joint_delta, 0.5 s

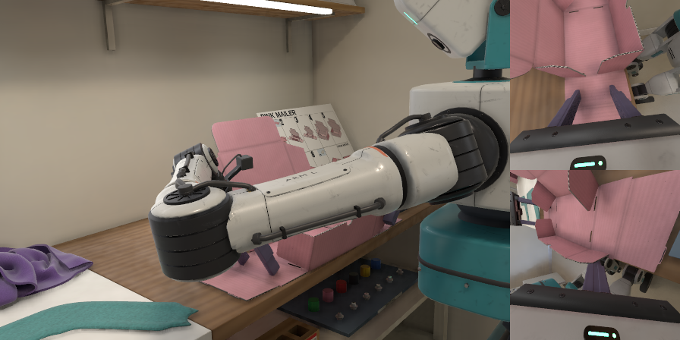R joints 54 86 -63 130 119 -56 31, 317 -176 36, 1 70 -72, -1 -72 -70, 0. L joints 70 63 -71 109 106 -72 -50, 424 176 19, -1 -53 -85, -100 2 0, 71. Torso joints 306. Base. Camera -168 806 380, 67 -72 -20, -74 -67 -4

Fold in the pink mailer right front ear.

R520436515433494452518500 L493497493499488508500499 B500500500
